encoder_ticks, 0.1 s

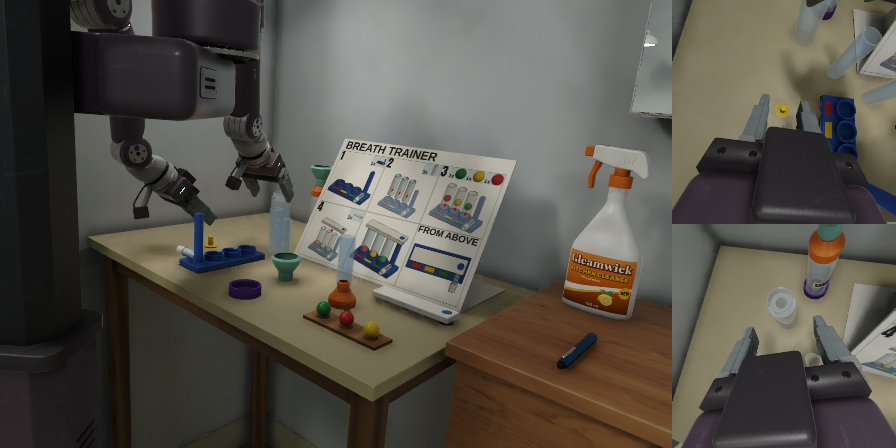R joints -4 71 7 92 26 -34 -4, 600 -211 127, 65 -21 -73, -33 -94 -3, 80. L joints -22 73 26 74 -25 -41 4, 528 -67 74, 53 -52 -67, -70 -71 0, 40. Torso joints 877. Base. Camera -621 -366 344, 97 0 -23, 1 -100 7
2007,2857,2123,3100,2348,1657,2002,80,1797,2878,2341,2885,1762,1581,2093,40,877,0,0,2048

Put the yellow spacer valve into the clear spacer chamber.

2002,2880,2122,3080,2359,1647,1979,80,1797,2878,2341,2885,1762,1580,2093,40,877,0,0,2048
